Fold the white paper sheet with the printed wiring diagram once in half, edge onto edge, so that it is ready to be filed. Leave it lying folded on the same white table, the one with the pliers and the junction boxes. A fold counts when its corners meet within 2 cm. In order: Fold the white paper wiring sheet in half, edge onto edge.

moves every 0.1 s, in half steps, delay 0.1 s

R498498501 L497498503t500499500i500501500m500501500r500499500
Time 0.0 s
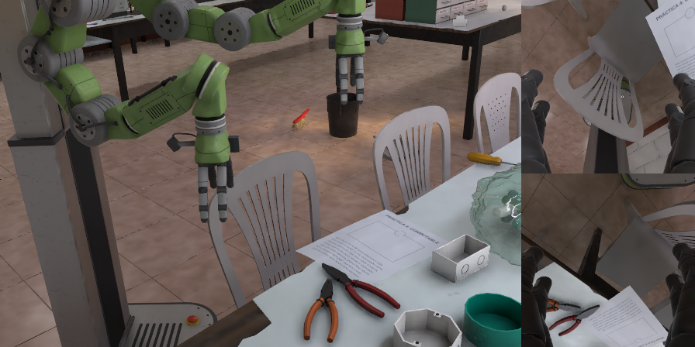C525 R474630507500600500504500600126t518426647i518574647m482574647r482426647e410595539 L552599583500600500496500400126t518574647i518426647m482426647r482574647e485563610

R507498498500504500500t500506500i500494500m500494500r500506500 L502504511505500497500t500494500i500506500m500506500r500494500
R518496492500508500500t500512500i500489500m500489500r500511500 L507512524514498493500t500488500i500512500m500512500r500488500
R533494483500514500500t500511500i500489500m500489500r500511500e535490484 L513520540523496489500t500489500i500512500m500512500r500488500
R544494478500518500500t500509499i500489499m500489499r500511499e544486478 L520524554530496485500t500491500i500511500m500511500r500489500
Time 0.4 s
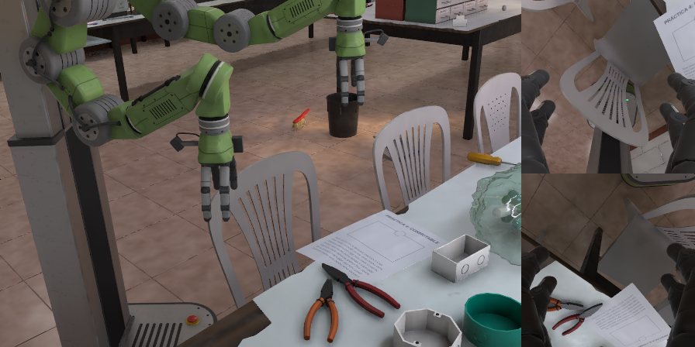C525 R477630506500600500508500600115t518435647i518565647m482565647r482435647e412595538 L553601587503600506497506400114t518565647i518435647m482435647r482565647e484564610

R551492475500522498500t500506500i500489500m500489500r500511500e549486475 L525524559535498482500t500494500i500511500m500511500r500489500
R551492475499522498500t500505500i500489500m500489500r500511500e551488475 L525522559535498482500t500495500i500511500m500511500r500489500
R552490473498522500500t500505500i500490500m500490500r500510500e551488475 L526514556536500480500t500495500i500511500m500511500r500489500
R551490475498522500500t500507500i500496500m500496500r500504500e552486473 L526508554536500480500t500493500i500511500m500511500r500489500
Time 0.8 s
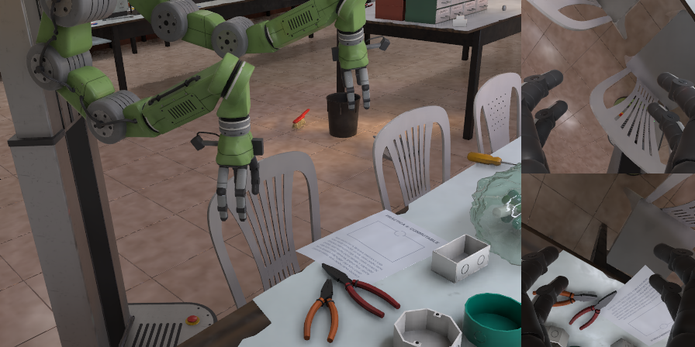C525 R488629500499600500523500597094t518443647i518553647m482553647r482447647e421592533 L559605599514595529501529404093t518557647i518448647m482448647r482552647e483568609

R551490475500522498500t500508500i500496500m500496500r500504500 L527504550536502478500t500492500i500511500m500511500r500489500
R551490475499522498500t500499500e549486475 L530496546535504475500t500491500i500512500m500512500r500489500
R552490473499522498500t500501501i500489500m500489500r500511500e549480475 L529494542535506475500t500491500i500512500m500512500r500488500
R551492475499522498500t500500499i500499500m500499500r500501500 L528490538532506477500t500491500i500511500m500511500r500489500
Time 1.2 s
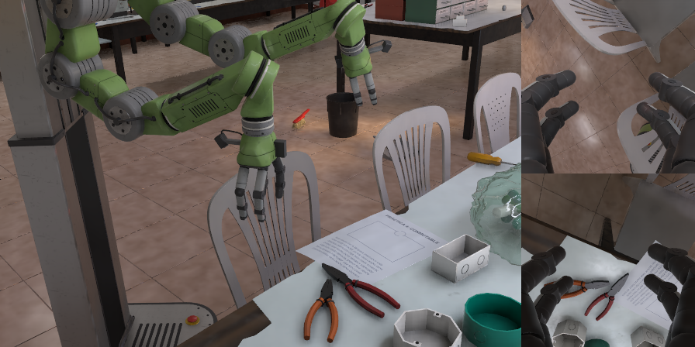C525 R497627495499600500536500593083t518449647i518548647m482548647r482452647e432589528 L565606608526584548505549413073t518549647i518459647m482459647r482541647e480573608

R551490475499522498500t500503500i500499500m500499500r500501500 L529486532533508475500t500492500i500505500m500505500r500495500
R551492475499522498500t500504500i500504500m500504500r500496500 L531482526531510474500t500490500i500504500m500504500r500496500
R554490474500522498500t500503500 L528480519531514474500t500499499
R554490474500520498500 L528476513529514474500t500495499i500510498m500510498r500490498
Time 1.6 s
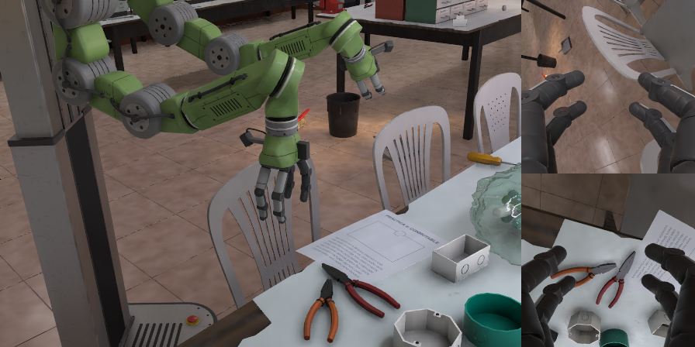C525 R510626489500600500552500585079t518451647i518546647m482546647r482454647e442586523 L573602615543563565511568427051t518536647i518469647m482469647r482532647e478577607

R552490473498520500500e533496483 L528476505529516474500t500497500i500501500m500501500r500499500e482508500
R551492475498520500500e553482476 L527472498528518476500t500495500m500499500
R552490473499520498500e549474475 L525472491526520475500t500496501
R551492475500520498500e551478475 L522474485524522475500t500497500i500498500e490522500
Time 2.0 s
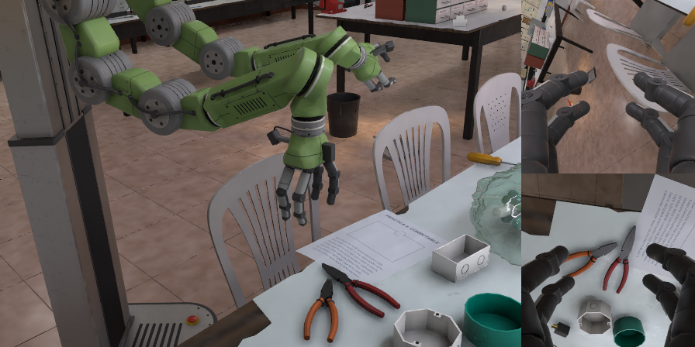C525 R521624483499600500564500577078t518453647i518547647m482547647r482453647e453582517 L580596616560541569515579440045t518532646i518471647m482471647r482529647e474580607

R553490476499520498500 L522472476524524477500
R554490474499518498500 L520472470524526477500
R551492475499518498500 L517476463522528478500
R551490475499518498500 L514474458522530478500
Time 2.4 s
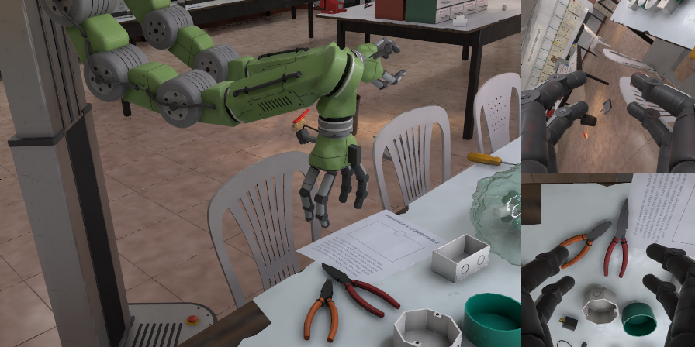C525 R533623478499600500574500568078t518453647i518547647m482547647r482453647e464577512 L585590610576519562519585451044t518530647i518470647m482470647r482530647e470585607

R546492478499516498500 L509478453521530480500
R537492482499514498500 L507480446521532482500
R528494486499510498500 L502484441518534484500
R521494491499508498500 L498486438518534486500
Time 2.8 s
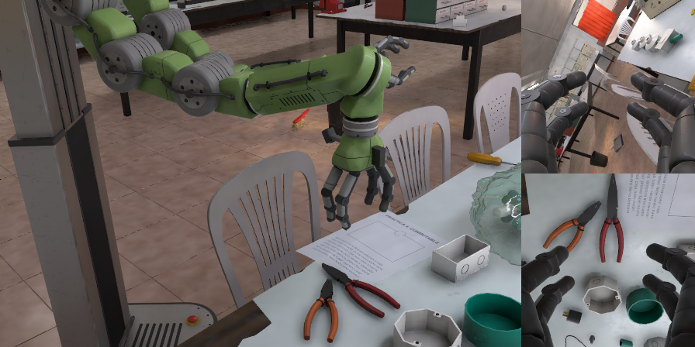C525 R542622473499600500581501559078t518453647i518547647m482547647r482453647e473570508 L589586598589501546521589459044t518530647i518470647m482470647r482530647e466589608

R512496495 L493490435517534488500
L490494430517536490500
L485498426517536490500
L479502425516536492500
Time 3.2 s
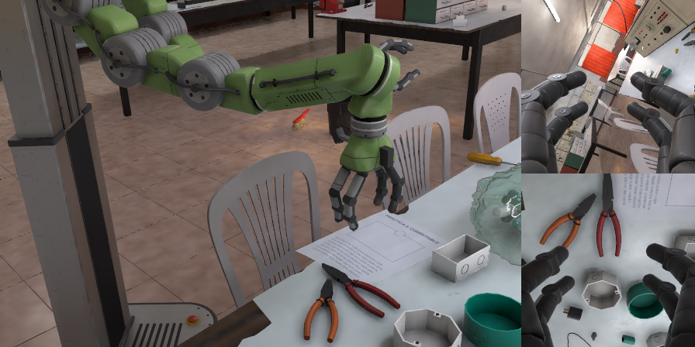C525 R545622472500600500582500557078t518453647i518547647m482547647r482453647e475567506 L588584583597489523519592465044t518530647i518470647m482470647r482530647e461593609

L474508426516538494500
L471512425515538497500
L464516426516538500500
L458518424516538500500
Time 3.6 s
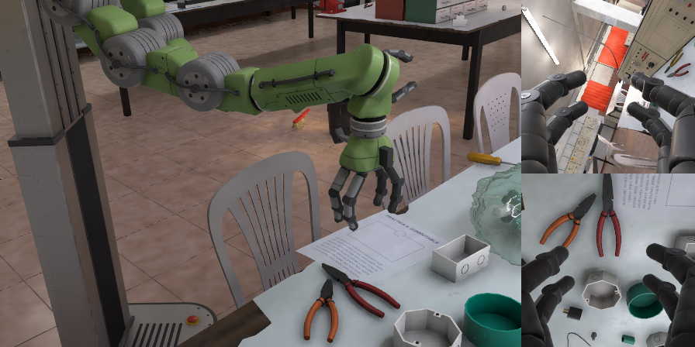C525 R544622472500600500582500557078t518453647i518547647m482547647r482453647e475567506 L583586566599485496513595471044t518530647i518470647m482470647r482530647e456597611

L453524429516538502500
L451528431518538504500
L445532436519538507500
L441536439519536509500
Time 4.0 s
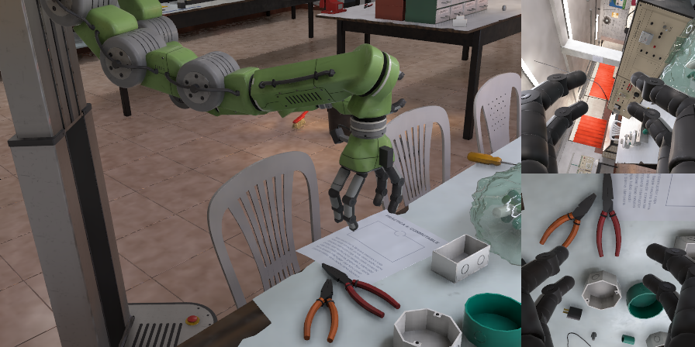C525 R544622472500600500582500557078t518453647i518547647m482547647r482453647e475567506 L574592550594489469505598481044t518530647i518470647m482470647r482530647e451600613

L437538444518534510500
R497496503 L438538450518532510500
L436540456518532510500
L433544461520530513500
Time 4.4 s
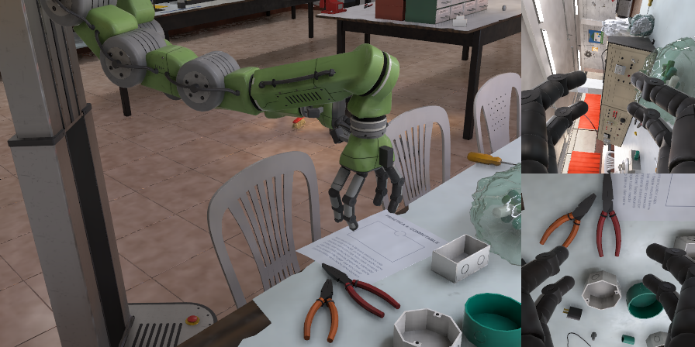C525 R544622472500600500582500557078t518453647i518547647m482547647r482453647e475567506 L561600538585501448495600494044t518530647i518470647m482470647r482530647e445594616

L433544470519528515500
R498498501 L439540479517524514500
Re502500499 L446536485516520512500e498440500
Re502502499 L449534488516518512500e493470502
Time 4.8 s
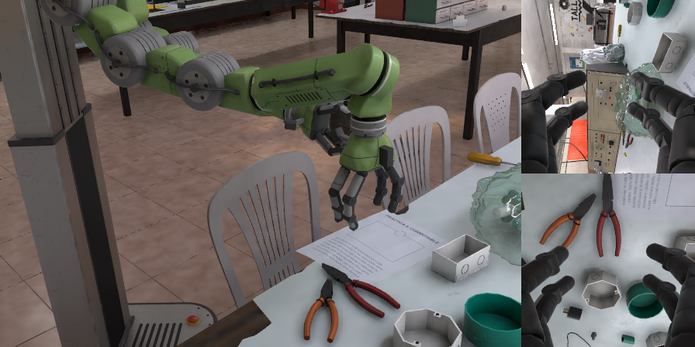C525 R544622472500600500582500557078t518453647i518547647m482547647r482453647e475567506 L550608532575514435487599506044t518530647i518470647m482470647r482530647e443577616

Re502504499 L448534492516518512500e488484505
L444536495517518514500e486490509
Re502500499 L438540500519518515500e483492510
Re502500499 L431544504525518516500e480492514
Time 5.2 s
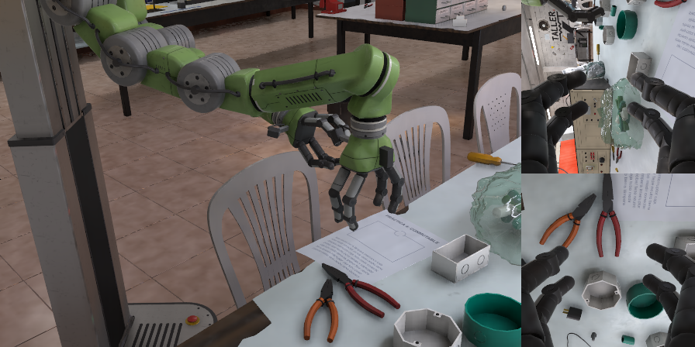C525 R544622472500600500582500557078t518453647i518547647m482547647r482453647e475568506 L537617529563530428479596521044t518530647i518470647m482470647r482530647e440572618

L426548509526520519500e476502515
L429544514526518519500e475512517
Re504492499 L436540520525514516500e475520517
L450530521521510513500e480516514
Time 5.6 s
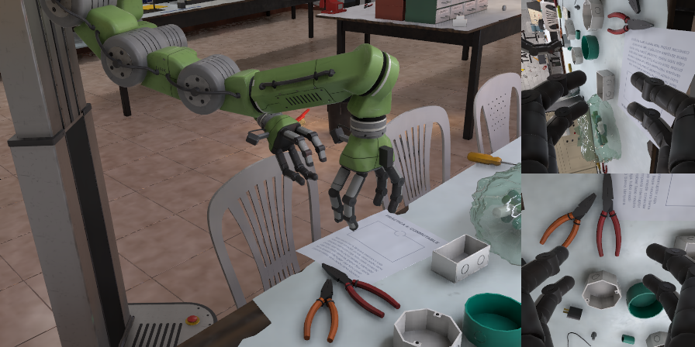C525 R544622472500600500582500557078t518453647i518547647m482547647r482453647e476569506 L522627531549549428472587541044t518530647i518470647m482470647r482530647e435573622

L463520518516508510500e487510509
L479512511
hold
hold
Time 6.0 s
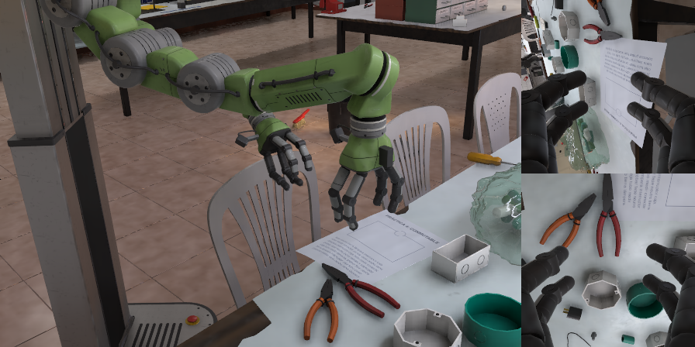C525 R544622472500600500582500557078t518453647i518547647m482547647r482453647e475568506 L516632534543559431469581550044t518530647i518470647m482470647r482530647e431575624

hold
L498498501
L496498501
R495496505 L493496502
hold
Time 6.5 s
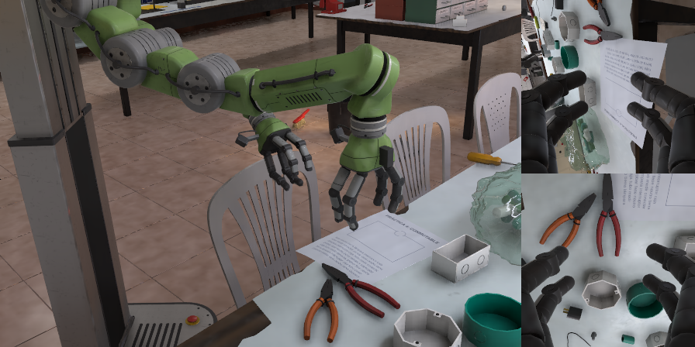C525 R545622472500600500582500557078t518453647i518547647m482547647r482453647e475568506 L516632533543559431469581550044t518530647i518470647m482470647r482530647e431575624

hold
hold
L500502502
R498508501e502502499 L498510501e505514497
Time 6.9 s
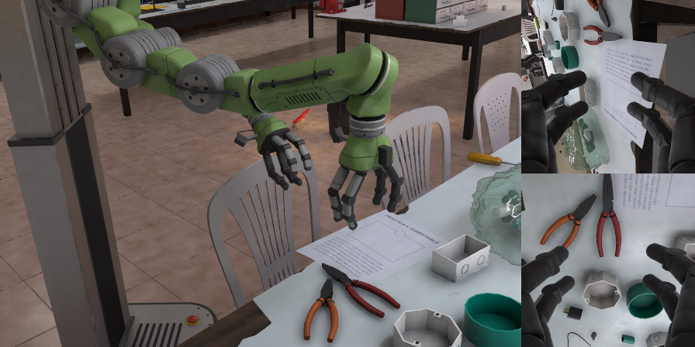C525 R544622472500600500582500557078t518453647i518547647m482547647r482453647e475569506 L516631534543559431469581550044t518530647i518470647m482470647r482530647e431575624

R498522501e502518499 L498524501e502528499
R497540503e502534499 L498538501e502540499
R497550503e502544499 L500552502e505548497
R498548501e502544499 L500548502e505546497
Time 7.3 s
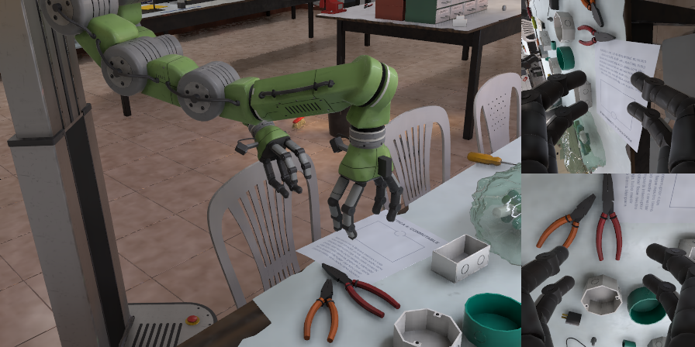C525 R544628472500600500582500557078t518453647i518547647m482547647r482453647e475572506 L516638533543559431469581550044t518530647i518470647m482470647r482530647e431579624

R498544501e502544499 L498546501e502546499
R498540501e502542499 L498542501e502546499
R497540503e502542499 L497542503e502546499
R497538503e502542499 L497538503e502544499
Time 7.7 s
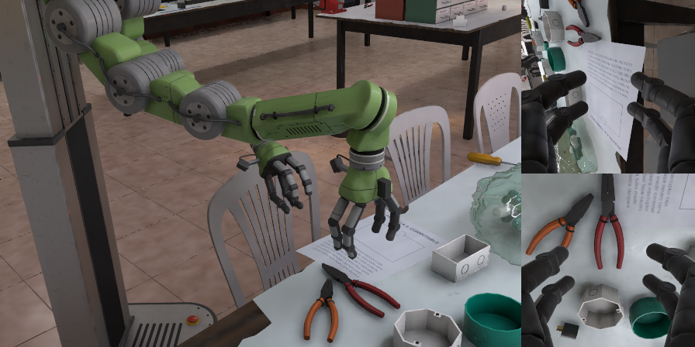C525 R544636472500600500582500557078t518453647i518547647m482547647r482453647e475582506 L516646533543559431469581550044t518530647i518470647m482470647r482530647e431589624

R497540503e502542499 L498542501e502544499
R498542501e502540499 L498542501e502544499
R498534501e504536499 L498534501e502540499
R498516501e505526497 L498518501e502528500
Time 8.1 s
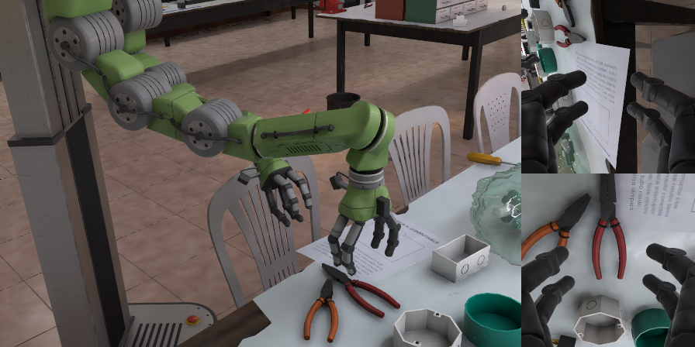C525 R544646472500600500582500557078t518453647i518547647m482547647r482453647e475590506 L516656533543559431469581550044t518530647i518470647m482470647r482530647e431598624

Re504514499
hold
hold
hold
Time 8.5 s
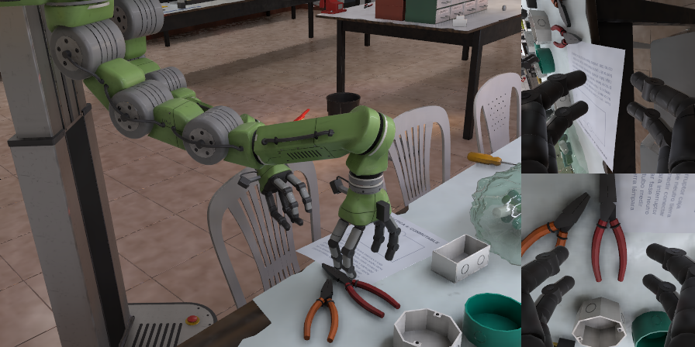C525 R544647472500600500582500557078t518453647i518547647m482547647r482453647e475594506 L516658533543559431469581550044t518530647i518470647m482470647r482530647e431601624

R498502501 L500502502
R500510500 L503512497498500500500
R502522500e502498499 L504524491495500497500e508532494
R504532499502498500500 L506536483491500496500
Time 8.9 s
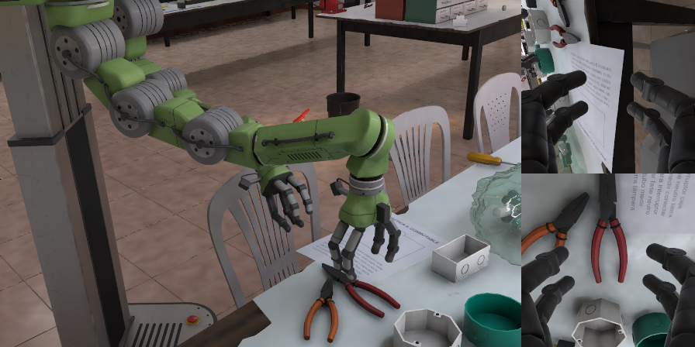C525 R544649472500600500582500557078t518453647i518547647m482547647r482453647e475594506 L516659533543558431469582549044t518530647i518470647m482470647r482530647e431602624

R505540497 L509542480489500493500
R503542495500498500500 L515540473489500493500
R500546498 L518536469491500494500
R500538502 L518522469493500496500
